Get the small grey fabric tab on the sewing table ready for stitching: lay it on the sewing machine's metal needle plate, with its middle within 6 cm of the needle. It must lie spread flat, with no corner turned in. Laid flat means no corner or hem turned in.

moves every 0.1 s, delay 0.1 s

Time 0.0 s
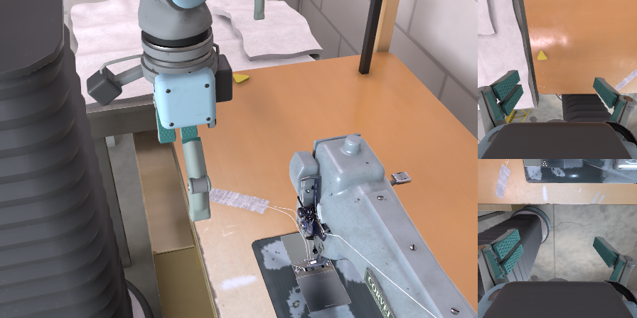C541 R487597355498600499526499404120e450498329 L505615507500600501525501403120e447567492

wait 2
R500501499501499500500
R501502497502498499500
R503504495503496498500
R504506493504495497500
R504509492506493497500
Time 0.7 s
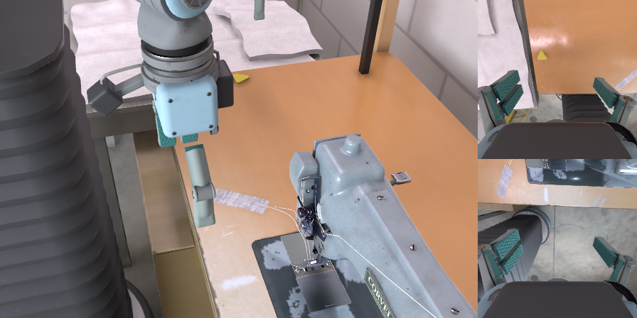C541 R488598354500600502531502405120e449501325 L505615507500600501525500403120e447567492

R504511492507492496500
R504515492507491494500
R505518493507491493500
R505523494507490492500
R504526497507489492500
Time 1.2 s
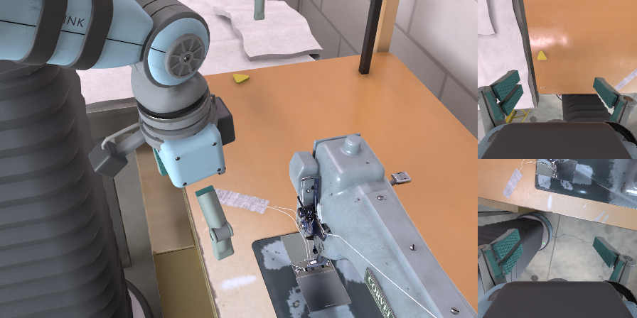C541 R490604351506599515544511411120e441519310 L505615507500600501525501403120e447567492

R504530501507489491500e479564485
R504534507507490490500e477573491
R503536513507490490500
R502537520507490490500
R502539528506490490500
